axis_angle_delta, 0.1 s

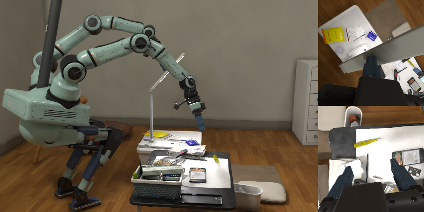R 445 -485 431, 13 -32 -94, -63 -76 17, 84. L 522 -103 678, 41 -11 -91, -2 -99 11, 0. Camera -751 -1735 914, 59 78 -21, 80 -60 -1

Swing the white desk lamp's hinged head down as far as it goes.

right position: 3.2 -2.1 -3.9; rotation: -0.31 -0.54 -0.78 12.8
left position: 2.1 -2.7 -3.9; rotation: 0.29 -0.85 -0.44 0.1
